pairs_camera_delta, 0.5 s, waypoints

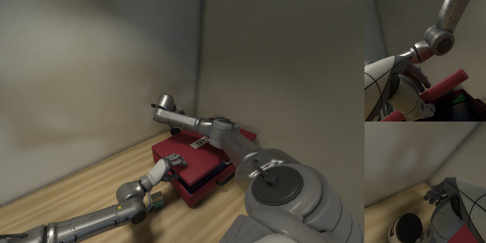R -44 8 974, 2 80 59, 48 -53 70, 91, tips 10 -3 134, 25 105 136, 7 105 135, -11 105 131. L -2 205 667, 74 14 65, -30 94 14, 33, tips 14 -26 134, 25 -75 135, 7 -75 135, -11 -75 131. Base. Head -41 36. Camera 1525, 0 -81 -59

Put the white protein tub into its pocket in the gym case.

R: position x=-1 y=+25 z=+17 rotation rx=+0.3 ry=-0.1 rz=+0.1 grip=-1 thumb thumb_x=+0 thumb_y=+0 thumb_z=+0 middle middle_x=+0 middle_y=+0 middle_z=+0 ring ring_x=+0 ring_y=+0 ring_z=+0 | L: position x=+0 y=-1 z=-1 rotation rx=-0.1 ry=+0.0 rz=+0.1 grip=-5 thumb thumb_x=+1 thumb_y=-5 thumb_z=-1 | base forward=+0 left=+0 turn_left=+0.0 | head pan=+0.1 tilt=+0.0
